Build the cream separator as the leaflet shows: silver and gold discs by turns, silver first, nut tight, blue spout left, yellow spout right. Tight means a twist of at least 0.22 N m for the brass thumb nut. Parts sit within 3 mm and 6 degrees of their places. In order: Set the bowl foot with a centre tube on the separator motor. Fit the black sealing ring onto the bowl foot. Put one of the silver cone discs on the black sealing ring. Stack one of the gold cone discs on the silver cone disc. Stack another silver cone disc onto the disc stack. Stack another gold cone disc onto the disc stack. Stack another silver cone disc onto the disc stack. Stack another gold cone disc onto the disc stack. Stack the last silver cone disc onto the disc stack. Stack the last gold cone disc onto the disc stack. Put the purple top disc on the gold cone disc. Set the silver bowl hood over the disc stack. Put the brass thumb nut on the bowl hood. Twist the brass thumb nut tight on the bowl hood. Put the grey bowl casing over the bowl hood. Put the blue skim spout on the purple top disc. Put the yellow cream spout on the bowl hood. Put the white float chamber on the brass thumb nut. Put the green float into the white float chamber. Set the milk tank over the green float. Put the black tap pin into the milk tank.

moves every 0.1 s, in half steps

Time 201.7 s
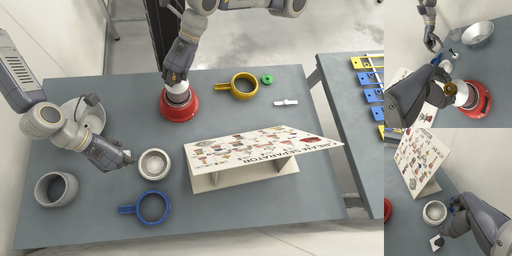C570 R454654286519596520572500431034t515513625i515581626m506543574r490540566l478539560e381576349 L491643348500600500555501583034t515478624i523429625m507429625r490460566l478461559e577612396

L501500501500510500500
L503500503500512500500t501495499i500501500m500502499
L501500504500530500500t501484496i499505499m500507497r500500498l501500498
L501502504501564499500t502474492i499510497m499512495r500500497
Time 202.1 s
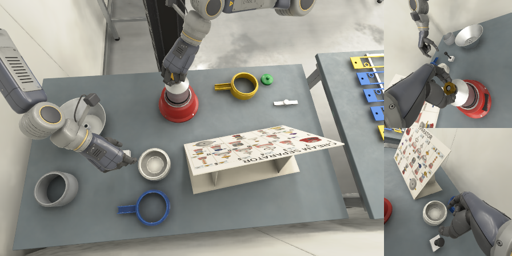C570 R454654286519596520572500431034t515513625i515581626m506543574r490540566l478539560e381576349 L491643348500600500571500571030t516475624i523431625m506430625r490460565l479461558e581609394

L501500504501588499500t501476493l501500497
L501500504500594500500t501478494i499510498r500500497
L501500504500592503500t500479494i499509498m500512497r500500497l501500498e515420430
L501500504501590501500t500480494i499508498m501511497l500500498
